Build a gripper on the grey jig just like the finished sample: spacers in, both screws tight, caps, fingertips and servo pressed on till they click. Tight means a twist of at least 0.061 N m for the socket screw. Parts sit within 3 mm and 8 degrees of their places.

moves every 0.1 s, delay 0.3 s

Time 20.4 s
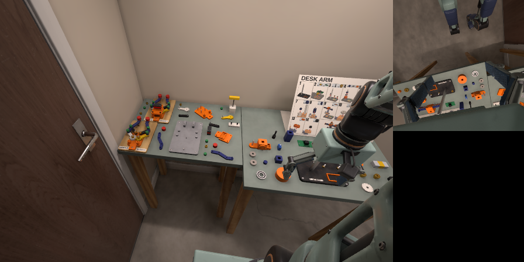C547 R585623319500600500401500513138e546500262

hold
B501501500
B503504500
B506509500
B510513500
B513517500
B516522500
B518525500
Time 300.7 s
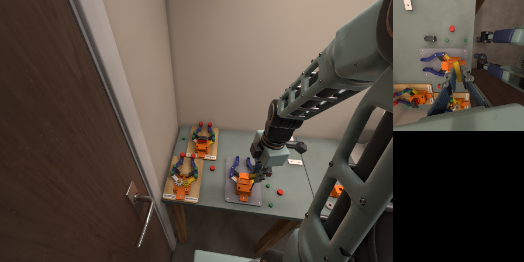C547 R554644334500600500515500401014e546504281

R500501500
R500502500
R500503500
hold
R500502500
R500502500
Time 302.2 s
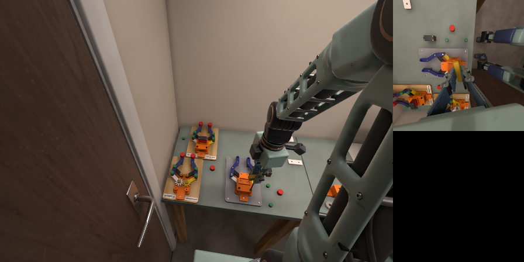C547 R554645335500600500515500401014e547505283

R500504500500505500500
R500504500500516500500
R500503500500525500500
R500503500500529500500
R500504500500529500500
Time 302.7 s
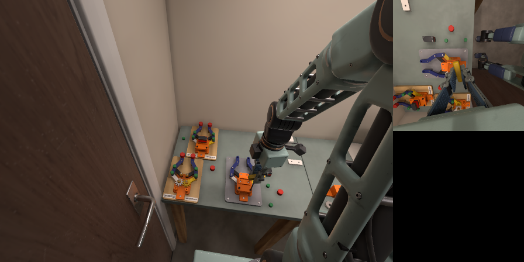C546 R554645335500600500509500400014e546505283

R500504500500530500500
R500503500500530500500
R500503500500529500500
R500504500500526500500
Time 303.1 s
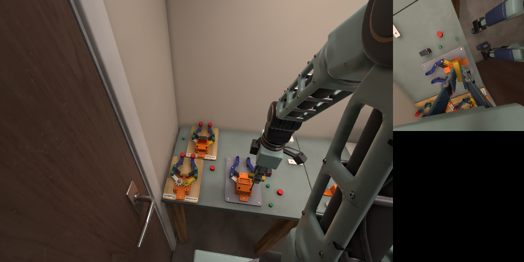C546 R554645335499600500472500404014e545505284

R500504500500519500500
R499502500500513499500
R500502499500510500500
R500503500500510500500
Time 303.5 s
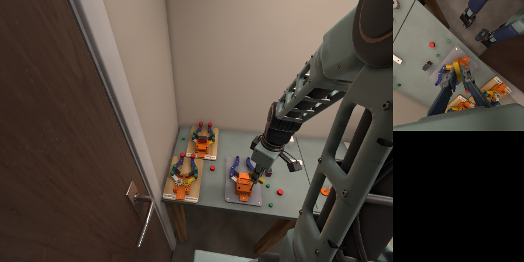C547 R554646335499600500435499424014e543505284

R500503500500510500500
R500503500500510500500
R500504500500510500500
R500500500500500500500
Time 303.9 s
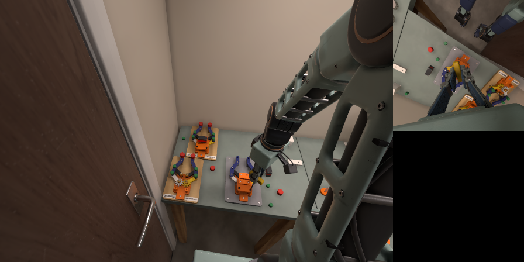C546 R554646335500600500422500438014e542505284

hold
hold
R500500500
hold
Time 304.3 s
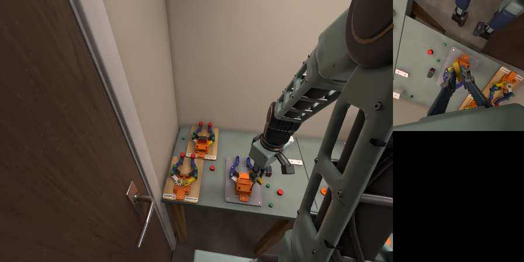C547 R554646335500600500418500443014e542505284

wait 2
R500500500500502500500
R500500500500503500500
R500500500500503500500
R500500500500503500500
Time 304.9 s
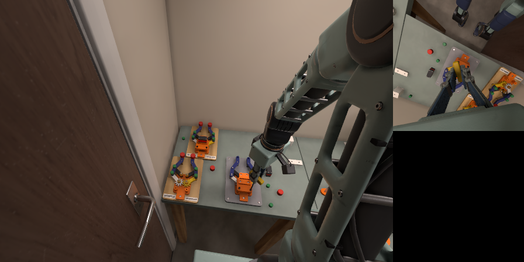C547 R554646335500600500419500442014e542505284

R500500500500503500500
R500500500500503500500
R500500500500499500500
hold
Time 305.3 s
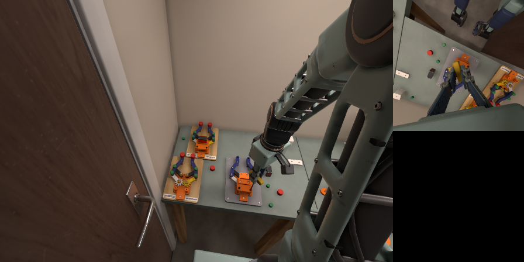C547 R554646335500600500416500445014e542505284

hold
hold
hold
R500496500
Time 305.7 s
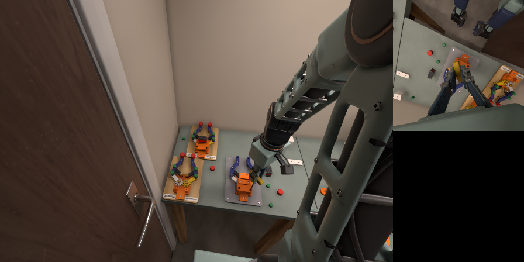C547 R554646335500600500416500446014e542505284

R499493500
R495491500
R491492501
R485495502
R482498503
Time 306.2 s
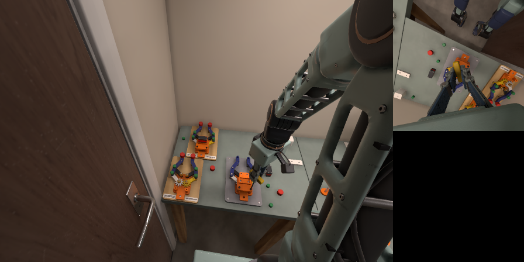C547 R554645335500600500416500446014e542504283

R482498502
R485499502
R489501503
R492502503
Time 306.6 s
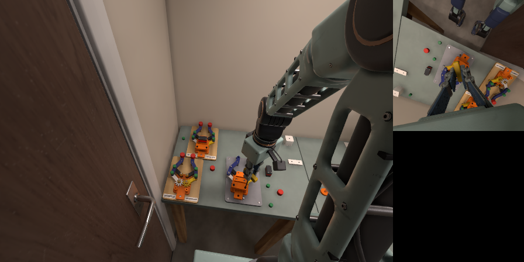C547 R548643335500600500416500446014e540504281

hold
R497501502
hold
hold
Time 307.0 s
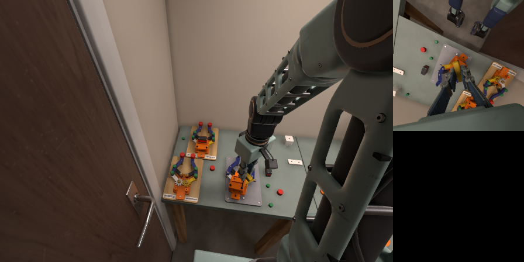C547 R543642336501600498416500446015e538504282

hold
hold
hold
hold
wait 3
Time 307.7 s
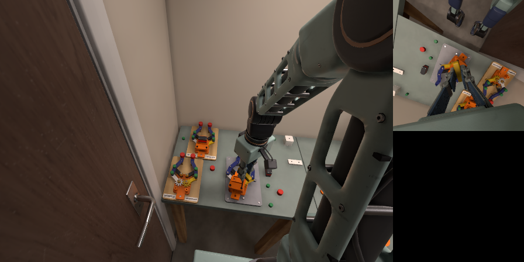C547 R543643336501600499416500446014e538504282

R500501501
hold
R500500500
R501500500
hold
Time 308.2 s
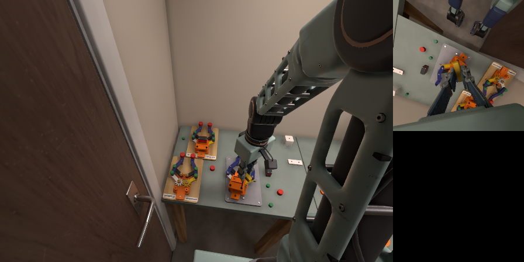C547 R543643336501600499416500446014e538504282

R501500500
R501500499
R501500499
R501500499
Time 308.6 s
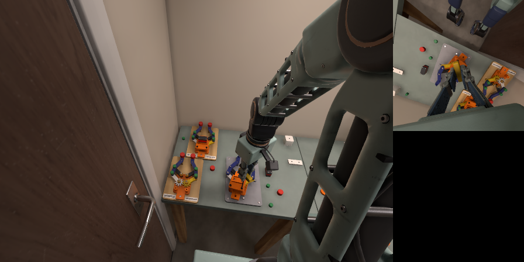C547 R543643335500600500416500446014e538504281

hold
hold
hold
hold
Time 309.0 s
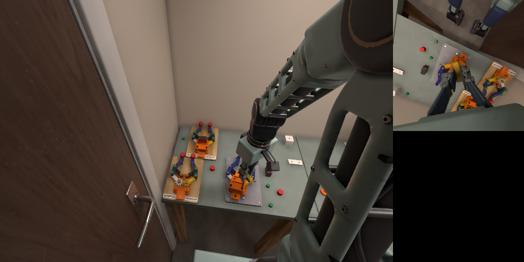C547 R544643335500600500416500446014e539504281

hold
hold
hold
R500494501
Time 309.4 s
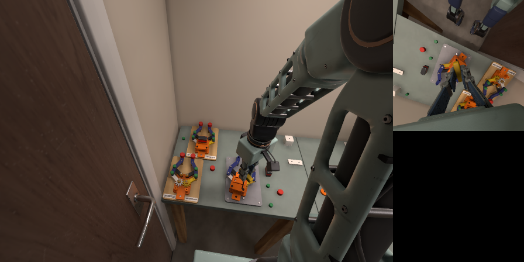C547 R544643335500600500416500446014e539504281

R502488502500499500500
R510488508500496500500
R519492515500493501500
R525497521500490501500
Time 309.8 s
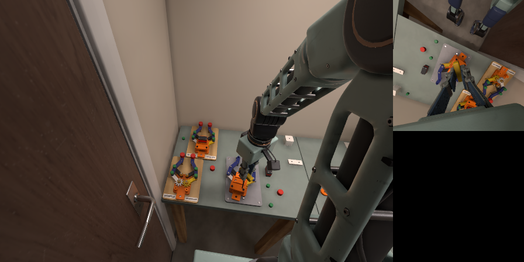C547 R544641335500600500416500445014e539503280

R527500523501489500500
R527501524501488500500
R527501524501488500500
R528500525501488500500
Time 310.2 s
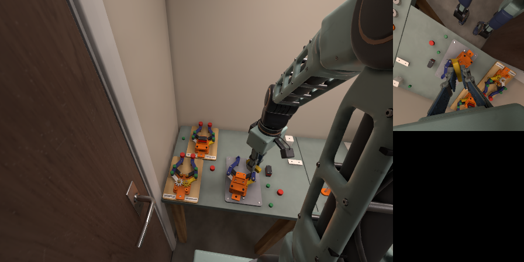C547 R551638341499600500422499438014e541504282

R528500524501488500500
R528500524501488500500
R528501524501488500500
R528501523501488501500
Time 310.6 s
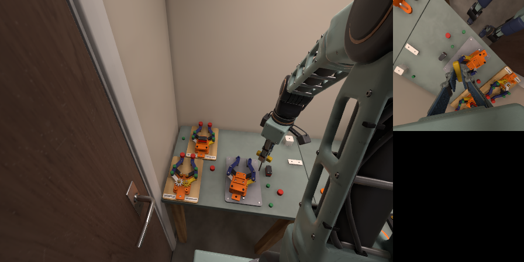C547 R563638352498600500434499425014e546508290

R529500524501488501500
R528500525501488500500
R527500525501488500500
R528501524501488500500
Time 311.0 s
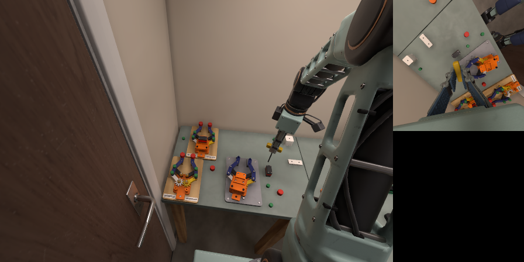C547 R577638364496600500452499413014e553513298

R529501523501488501500
R529501524501488501500
R527501525501489500500
R526501525501490500500
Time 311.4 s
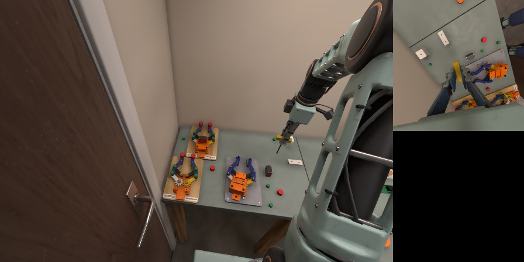C547 R589639374496600500468499405014e561520306

R526502525501491500500
R525505526501495500500
R523506528501498500500
R522507529
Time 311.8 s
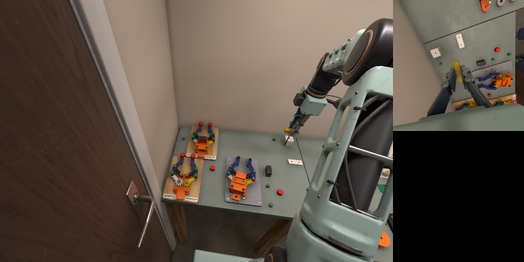C547 R599639384494600500483499401014e570530313

R521508528
R517510523
R513511517
R507511509
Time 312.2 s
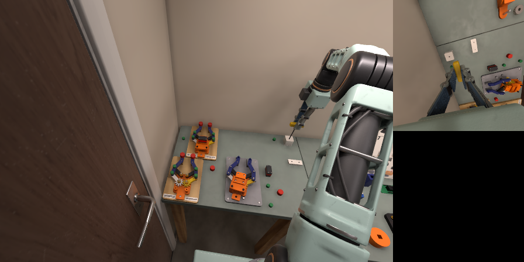C547 R610642398494600500488499401014e576544321

R502511503
R500506501
hold
hold
